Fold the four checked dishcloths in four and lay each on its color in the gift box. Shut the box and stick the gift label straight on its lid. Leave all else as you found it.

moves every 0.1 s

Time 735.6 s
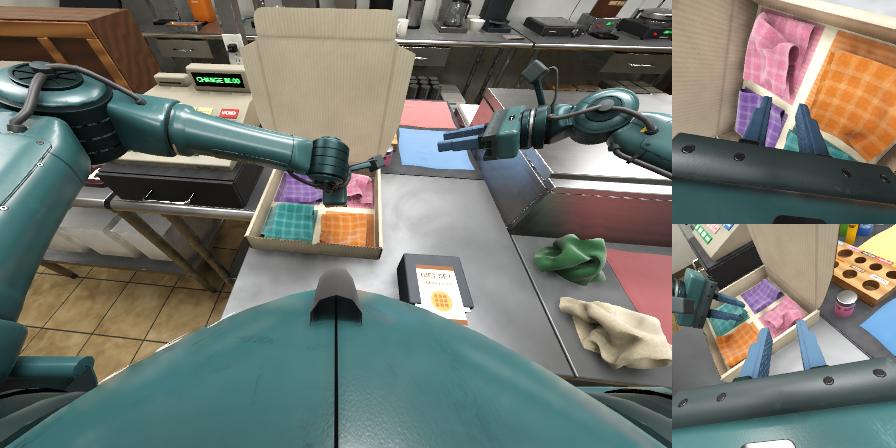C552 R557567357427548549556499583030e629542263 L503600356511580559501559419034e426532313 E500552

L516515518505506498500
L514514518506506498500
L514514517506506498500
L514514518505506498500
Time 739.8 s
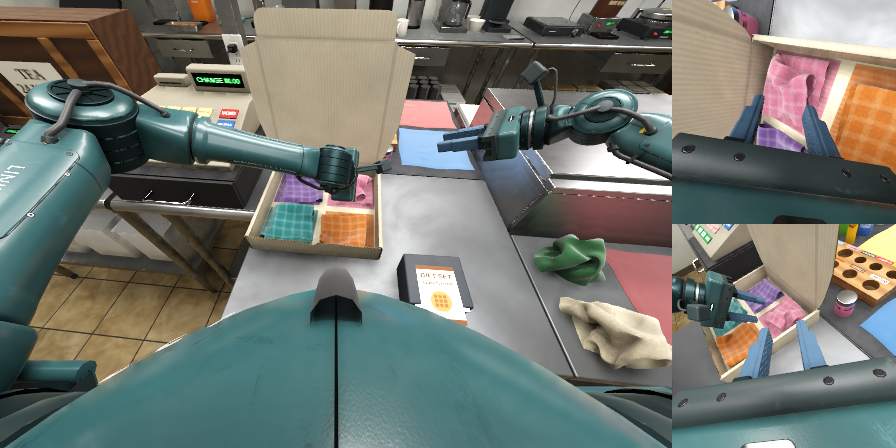C552 R557568357427548549556500583030e629542263 L511600365525571566492569428046e429535314 E500552

L479485492497502498500e472488493
L476486492497502498500e469490491
L476484492497502498500e472487490
L475485491496502498500
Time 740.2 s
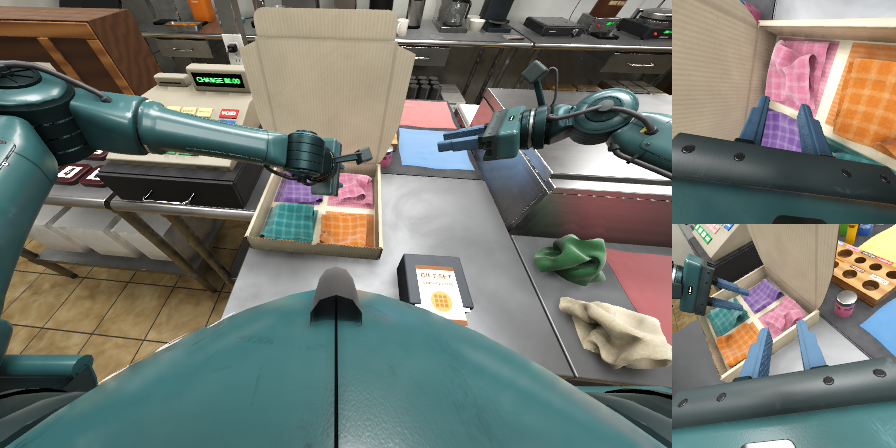C552 R557567357427548549556500583030e629542263 L501593361529573562492567426034e417529310 E500552

L477485492497502498500
L486491495498501499500
L496497498
hold
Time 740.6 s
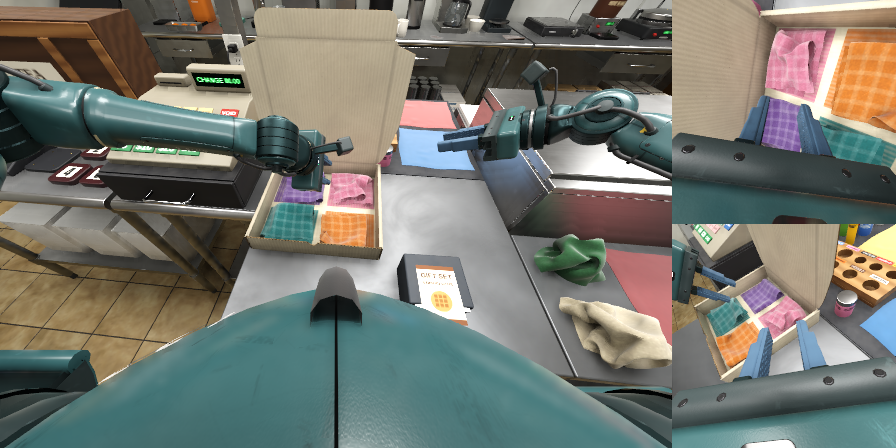C552 R557567357427548549556500583030e629542263 L495589359531574559492564424034e409527307 E500552

hold
R497501504502501502520 L489491502499499493516
R495501508503502504500 L479482503497499486500
R494502510504503504500 L475479504497499483500
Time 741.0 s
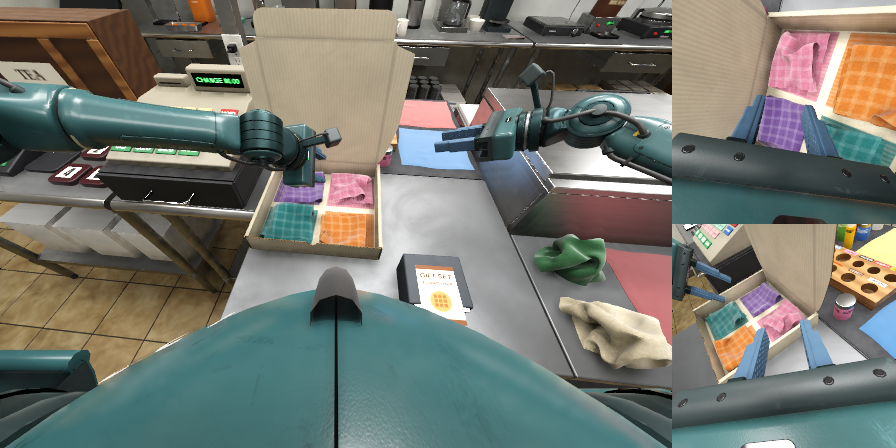C552 R556568359427545551557499582042e629543264 L491585360538572558499563422048e401527303 E500552

R494502510504503505500 L476480504497499483500
R495502510504502505500 L476481504497498484500
R496503510504502504500 L476480504497498484500e473499475
R496503510504503504500 L476479504497499484500
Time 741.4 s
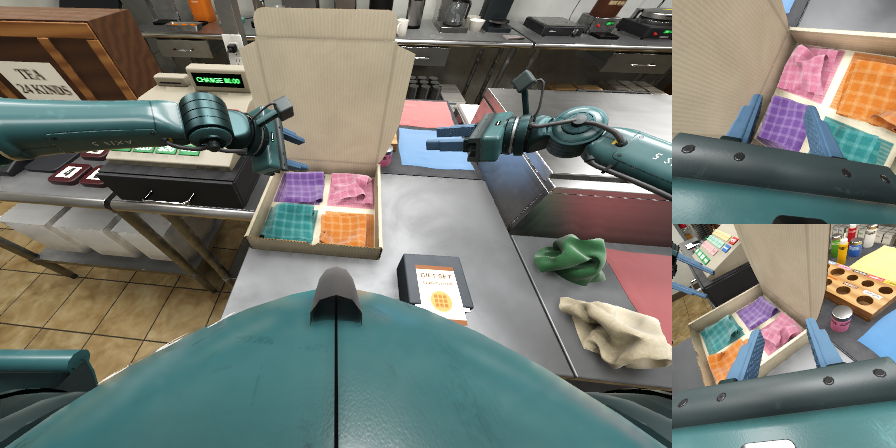C552 R553569363426537556560498580050e628546266 L480576361553563556516557420050e388528292 E500552

R495502510504503505500 L476479505497499483500
R495502510504502505500 L476479505497499483500
R495502510504502505500 L475479504497499484500
R495502510504503505500 L476478504497499484500
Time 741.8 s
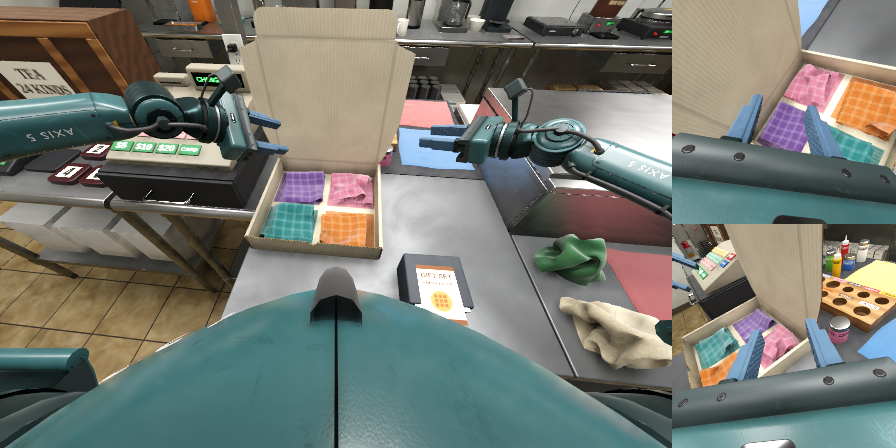C552 R552569367426529560563498578050e626550268 L471568363565552555529549418050e379530282 E500552

R495502510503503504516e496507505 L477479506497498483516
R494503511503503504500e494508508 L479482515497498483500
R494503513504503505500 L481485525497499484500
R494504514504502505500 L483487528497499484500
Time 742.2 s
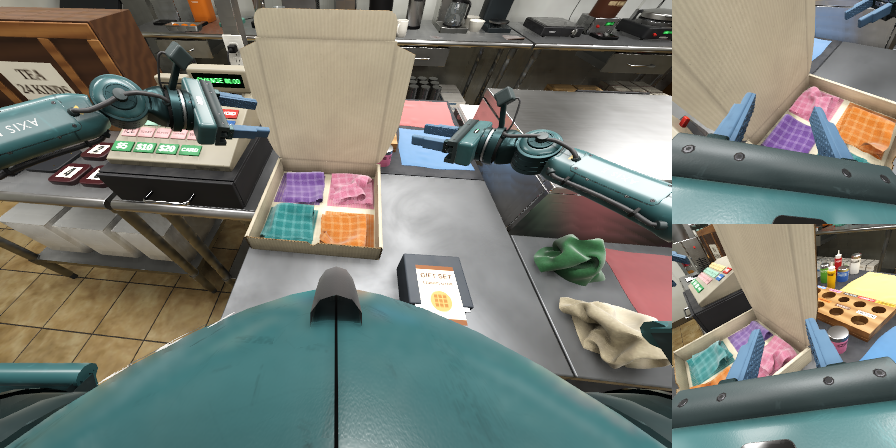C552 R549571372427521565566498575050e624555271 L461560368575537555542536417065e376538278 E500552

R494503514504502504500 L483487528497499484500
R494503513504503504500 L482486528497499484500
R493503513504503505500 L483486528497499483500
R493503513503502505500 L483485528497498483500
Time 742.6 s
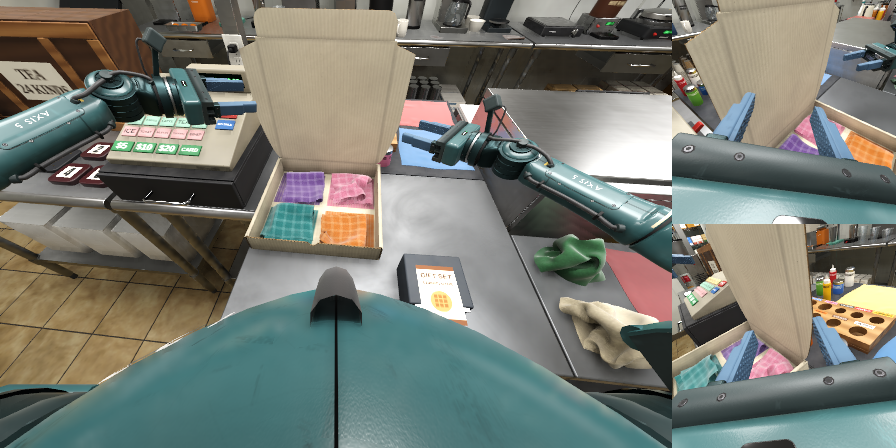C552 R546572379428510569569499572066e619563274 L452553382582519554551519416066e380546282 E500552

R494503513503502504500 L481485529497498484500
R494502513504503504500 L480485529497498484500
R494503513504503504500 L482488528497498485500
R496502508 L489493517499499491500
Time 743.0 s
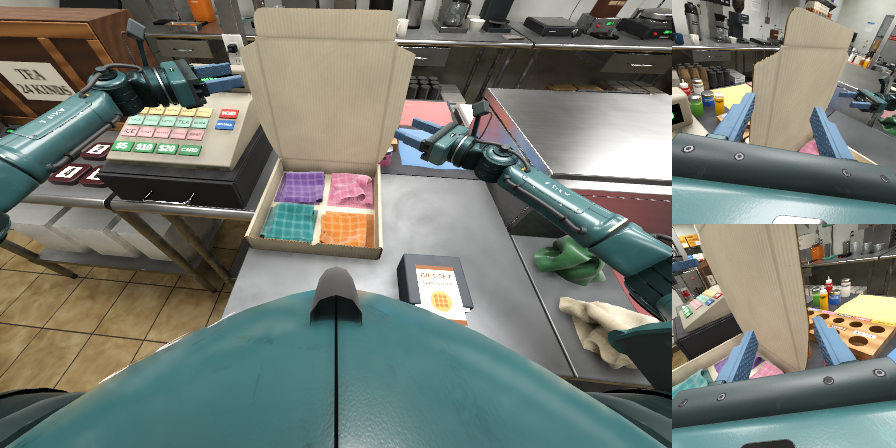C552 R543574384430502572572499570066e613572277 L444547395583502556556502417066e387551290 E500552

L496498506
hold
R500500499500500501500
hold
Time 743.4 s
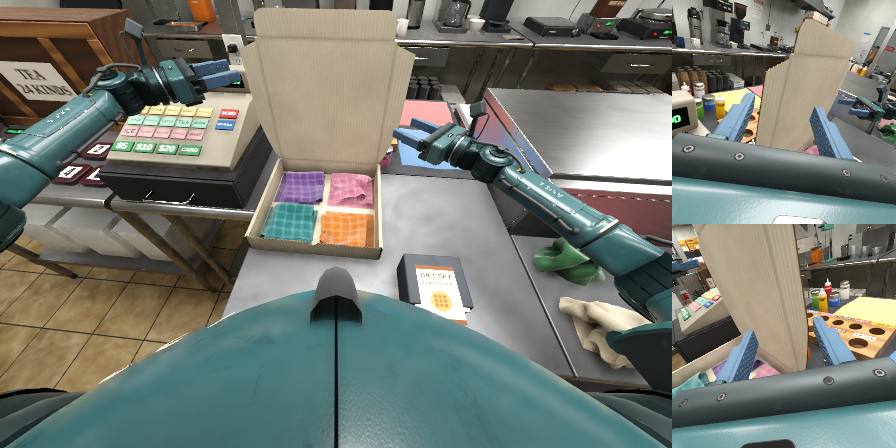C552 R543574385431501572572500569066e612573277 L443546396583499556556500417066e388552291 E500552

hold
hold
hold
R499500500
R499499500
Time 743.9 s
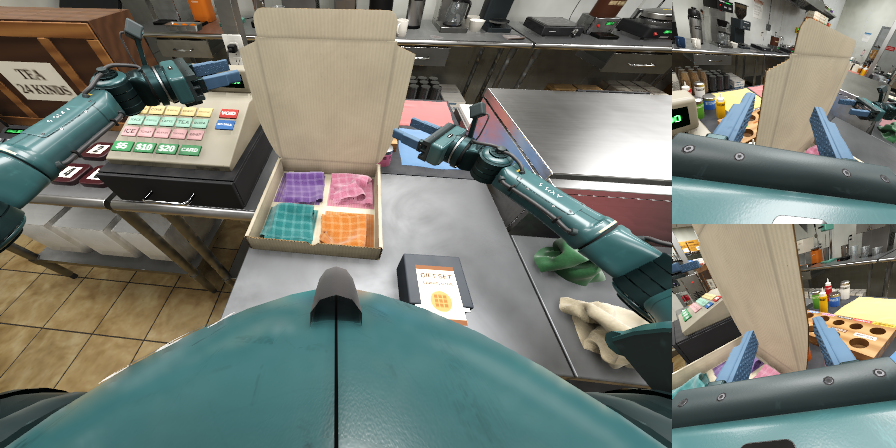C552 R543574385431501572572500569066e612573277 L443546396583500556556500417066e388552291 E500552

hold
hold
hold
R497500505500500500508 L505499503500500500506
R494500510 L510499506
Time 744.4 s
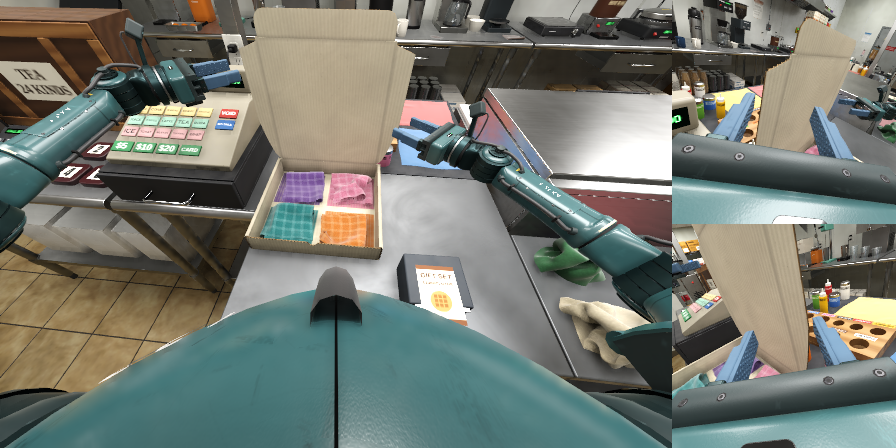C552 R542574386431501572572500569066e611573278 L444546397583500556556500417067e389552291 E500552

R493500512 L512500509
R493500512 L511501509
R492500512 L511501509
R489500511 L513501509
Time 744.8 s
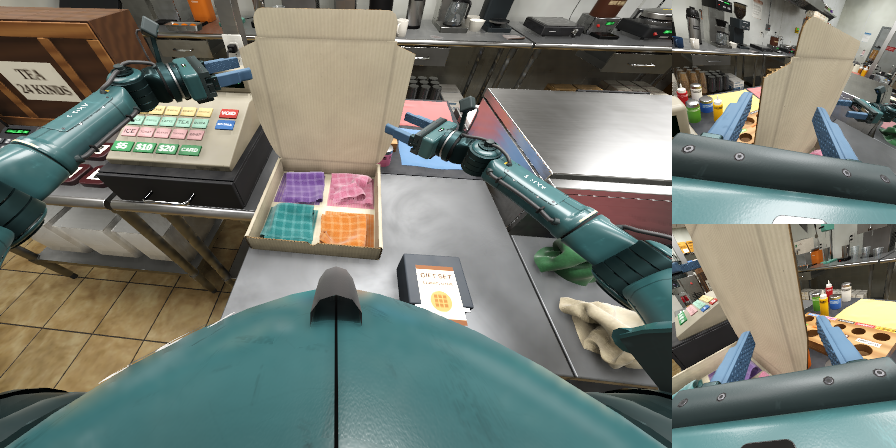C552 R539574391431501572572500569074e607573283 L449546400583500556556500417072e393552295 E500552

R488500511 L514500509
R490500511 L512500508
R494501507 L508500505
hold
